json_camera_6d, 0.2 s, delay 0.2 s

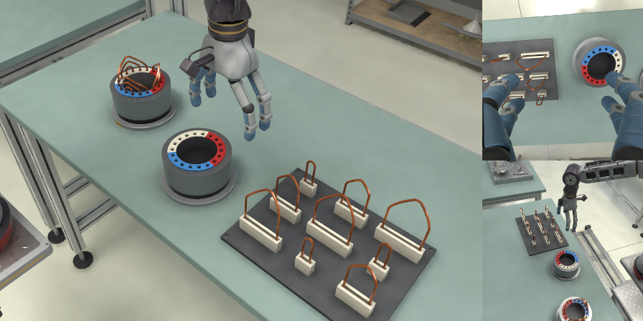R -20 -85 811, -1 71 70, -72 -49 49, 110, tips 18 -63 147, 18 63 147, -18 63 147, -18 -63 147. Base. Camera 1636, 1 -71 -71
{"arm": {"position": [-0.020, -0.085, 0.811], "rotation": [-0.690, 0.506, -0.518, -0.724, -0.490, 0.485], "gripper": 0.110, "thumb": [0.018, -0.063, 0.147], "index": [0.018, 0.063, 0.147], "middle": [-0.018, 0.063, 0.147], "ring": [-0.018, -0.063, 0.147]}, "base": [0.000, 0.000, 0.000]}

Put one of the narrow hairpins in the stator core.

{"arm": {"position": [-0.003, -0.085, 0.816], "rotation": [-0.788, 0.429, -0.442, -0.616, -0.559, 0.555], "gripper": 0.084, "thumb": [0.018, -0.052, 0.147], "index": [0.018, 0.046, 0.147], "middle": [-0.018, 0.046, 0.147], "ring": [-0.018, -0.046, 0.147]}, "base": [0.000, 0.000, 0.000]}
